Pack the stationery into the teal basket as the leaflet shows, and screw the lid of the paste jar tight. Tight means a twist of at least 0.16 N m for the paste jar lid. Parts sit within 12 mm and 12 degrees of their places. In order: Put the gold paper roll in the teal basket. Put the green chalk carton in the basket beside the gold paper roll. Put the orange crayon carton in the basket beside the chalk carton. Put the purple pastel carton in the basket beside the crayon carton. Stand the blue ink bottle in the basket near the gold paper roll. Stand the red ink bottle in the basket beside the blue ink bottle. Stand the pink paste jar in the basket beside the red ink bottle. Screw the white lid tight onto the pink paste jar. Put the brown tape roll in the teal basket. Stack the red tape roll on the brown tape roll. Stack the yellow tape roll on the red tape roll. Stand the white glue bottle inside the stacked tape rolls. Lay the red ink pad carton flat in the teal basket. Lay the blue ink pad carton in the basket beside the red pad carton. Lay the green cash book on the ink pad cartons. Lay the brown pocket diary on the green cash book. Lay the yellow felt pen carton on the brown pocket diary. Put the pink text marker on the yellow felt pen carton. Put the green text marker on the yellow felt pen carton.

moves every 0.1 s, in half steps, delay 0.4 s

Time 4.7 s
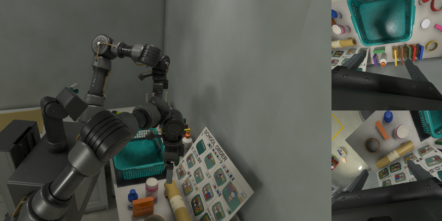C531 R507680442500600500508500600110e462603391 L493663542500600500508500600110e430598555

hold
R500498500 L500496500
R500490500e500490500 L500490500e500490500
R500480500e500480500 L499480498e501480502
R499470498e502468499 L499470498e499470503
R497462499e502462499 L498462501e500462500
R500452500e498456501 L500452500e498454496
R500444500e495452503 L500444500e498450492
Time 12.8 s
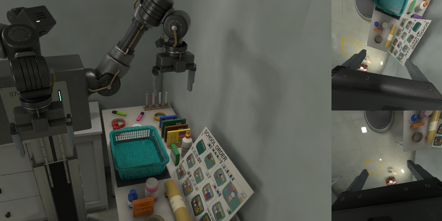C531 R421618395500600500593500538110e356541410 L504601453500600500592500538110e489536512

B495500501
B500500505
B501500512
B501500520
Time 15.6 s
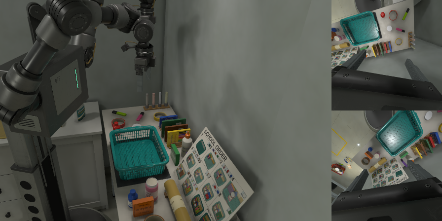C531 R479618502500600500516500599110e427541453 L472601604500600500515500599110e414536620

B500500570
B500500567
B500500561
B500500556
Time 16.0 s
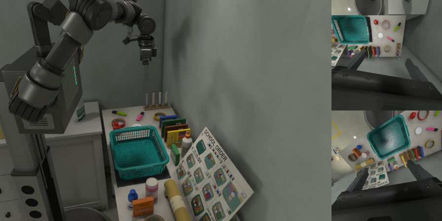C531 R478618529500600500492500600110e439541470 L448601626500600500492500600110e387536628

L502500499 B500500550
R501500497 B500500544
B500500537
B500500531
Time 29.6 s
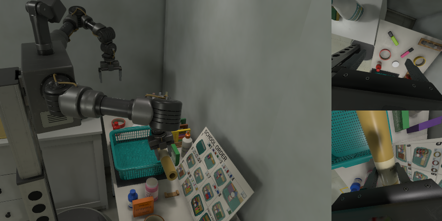C531 R501708497520598505594479527047e500614437 L416680640500600500594500533110e367589668

R460514603504500487500e471488654
R463536595504498489500
R475558571503498492500
R487570545502500495500
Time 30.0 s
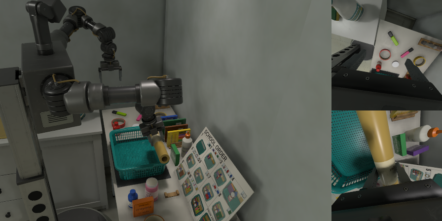C531 R493705520529595508592470526047e503609468 L416680640500600500594500533110e367589668

R497558520
R498540505
R500518500
R499506498
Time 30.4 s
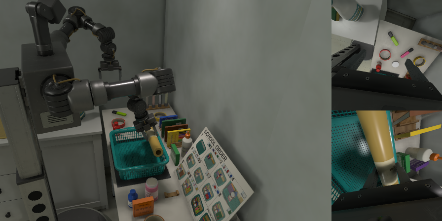C531 R487714537536593510589463526047e497612494 L416680641500600500594500533110e366589668

hold
hold
hold
R500508500
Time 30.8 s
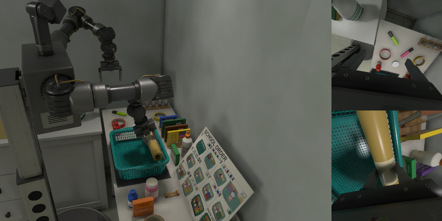C531 R487721539536593510589462526047e495620498 L416680640500600500594500533110e366589668

R500518500
R500532500
R502540499
R502548499502500499500
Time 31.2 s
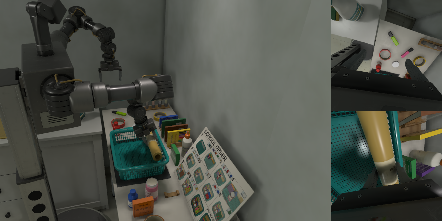C531 R487721539536593510589462526047e495620497 L416680640500600500594500533110e366589668

R502548499
R499542498
R499534498
R497526499
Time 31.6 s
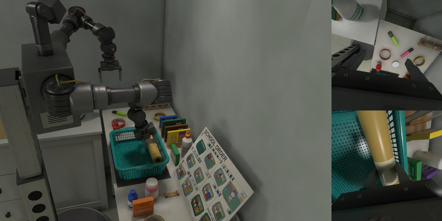C531 R487728539536593510589462526047e495625497 L416680640500600500594500533110e366589668

R499520498
R499514498
R500508500
hold
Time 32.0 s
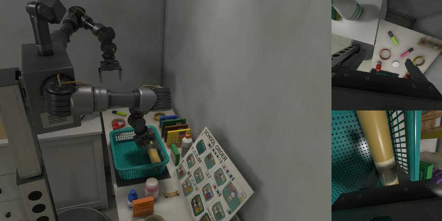C531 R487737539537592511589462526047e494633497 L416680640500600500594500533110e366589668

hold
hold
R500500500500500500500
hold
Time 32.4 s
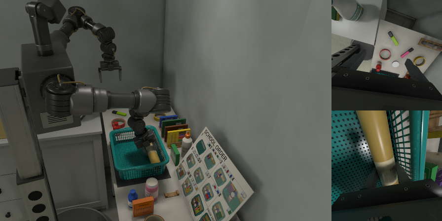C531 R487739539537592511589461526047e494635497 L416680640500600500594500533110e366589668

hold
hold
hold
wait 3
R500500500500500500514
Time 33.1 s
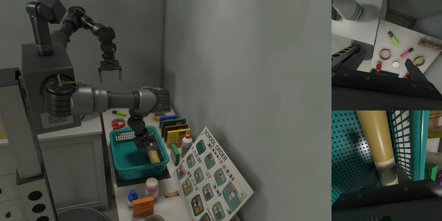C531 R487739539537592511589461526047e494635497 L416680640500600500594500533110e366589668

R500500500500500500512
hold
hold
hold
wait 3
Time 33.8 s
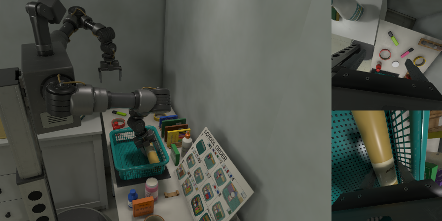C531 R487739539537592511589461526059e494635497 L416680640500600500594500533110e366589668

hold
R499500498
R497498499
R499492498498500501500
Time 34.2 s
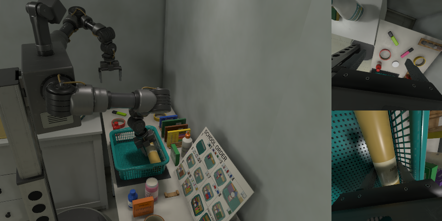C531 R487739539537592511589461526059e494635497 L416680640500600500594500533110e366589668

R500484500
R500474500
R499466498
R499452498
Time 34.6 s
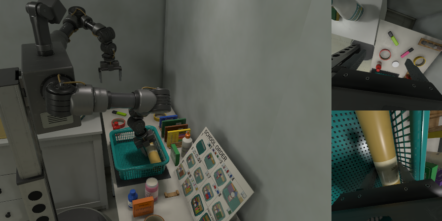C531 R486738539537592511589461526059e494635497 L416680640500600500594500533110e366589668

R500440500
R504424500504506503500
R512418501505518506500
R527430495509536513500
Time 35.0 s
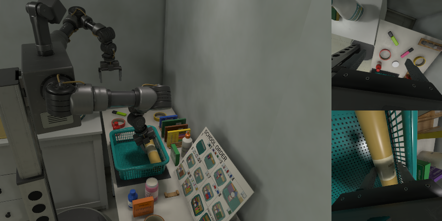C531 R486733539537592510589462526059e495631497 L416680640500600500594500533110e366589668

R541450493514554520500
R551476485516566523500
R553494484515568521500
R551506485513568520500e512508458
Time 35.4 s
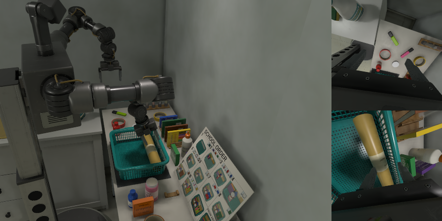C531 R488718539535593510591464518059e496620495 L416680640500600500594500533110e366589668

R547508487511566521500e509508464
R546510488508566521500
R546512485507566519500
R546514485505566518500
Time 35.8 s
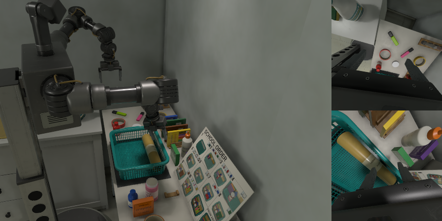C531 R498713536524597507593479471059e500616484 L416680640500600500594500533110e366589668

R547512487502568517500
R543510487499562516500
R538506490500554513500
R526506494498540510500
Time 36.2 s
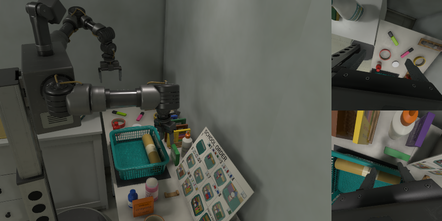C531 R507715534512599504572494431059e501619478 L416680640500600500594500533110e366589668

R517502498498528505500
R509500500
R504500498500504500500
hold
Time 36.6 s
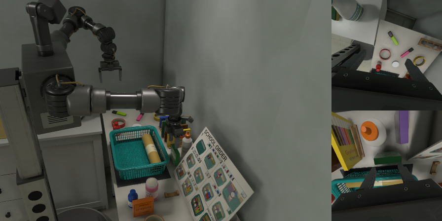C531 R516718531502600501537500407059e501623477 L416680640500600500594500533110e366589668

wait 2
R500500500500500500540
R500500500500500500540
R500500500500500500540
hold
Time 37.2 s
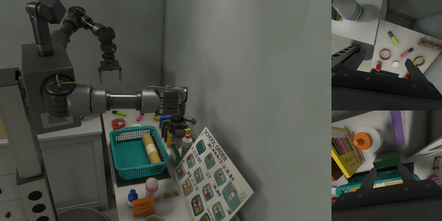C531 R517718531500600500529500404059e501624478 L416680640500600500594500533110e366589668

hold
hold
R499504498
R499512498
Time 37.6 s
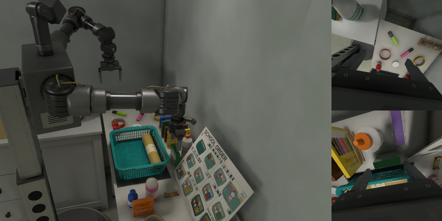C531 R518718531500600500529500404098e501624478 L416680640500600500594500533110e366589668

R499526498
R500538500
R501544502
R503540501
R500532500
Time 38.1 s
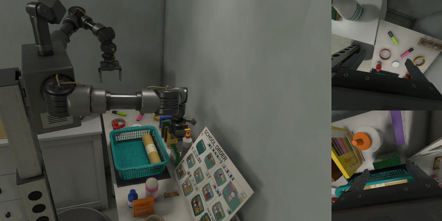C531 R517719531500600500529500404102e501625478 L416680640500600500594500533110e366589668

R502520499
R499510498
hold
R500500500
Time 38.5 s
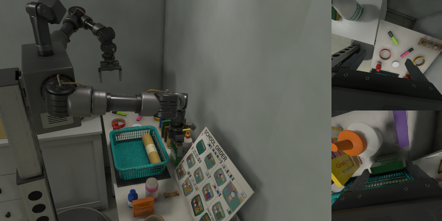C531 R518726531500600500529500404102e500630480 L416680640500600500594500533110e366589668

hold
hold
R500500500500500500474
hold
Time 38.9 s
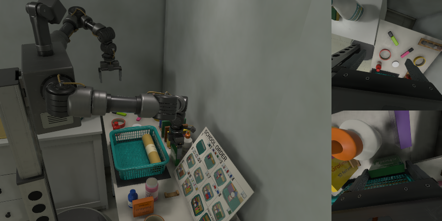C531 R518730531500600500529500404102e500632480 L416680640500600500594500533110e366589668

hold
hold
hold
hold
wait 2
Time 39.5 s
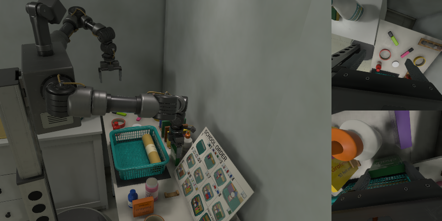C531 R518730531500600500529500404086e500632480 L416680640500600500594500533110e366589668

R500492500
R500484500
R498464501
R496446500
R498420501e508442489
R499404503e506420495
R495394503e503402496
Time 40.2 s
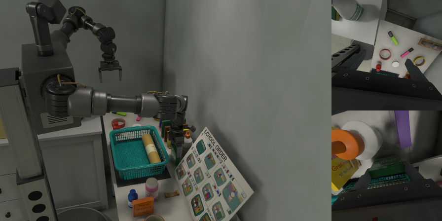C531 R518728531500600500529500404086e500631480 L416680640500600500594500533110e366589668

R483398506e498404496
R457422522e495434507
R430450540e489450528
R409492551e488480547
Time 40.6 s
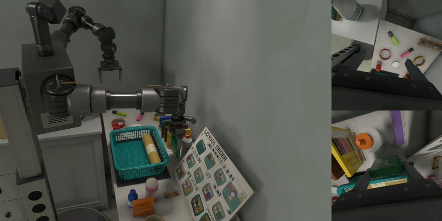C531 R518714531501600500529500404086e501621478 L416680640500600500594500533110e366589668

R401518557e486502556
R397534559e486526561
R401534557e482526565
R400532555501502502500
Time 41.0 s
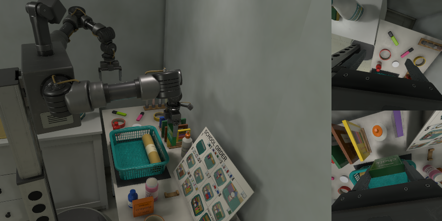C531 R510698535501600500529500404086e500606480 L416680640500600500594500533110e366589668

R402534550
R415536545
R430542540
R459540525502500499500
